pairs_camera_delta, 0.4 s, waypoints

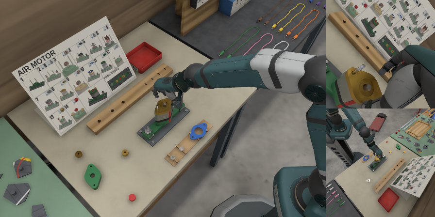R 6 -32 1030, 3 54 84, -79 -50 35, 39, tips 16 10 125, 16 84 126, 7 43 72. Base. Camera 964, 0 -58 -82

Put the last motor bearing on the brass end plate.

position x=+33 y=-57 z=+51 rotation rx=-0.5 ry=+4.4 rz=+7.9 grip=-1 thumb thumb_x=-1 thumb_y=+1 thumb_z=+0 index index_x=-1 index_y=-2 index_z=+0 middle middle_x=+0 middle_y=+0 middle_z=+1 | base forward=+0 left=+0 turn_left=+0.0
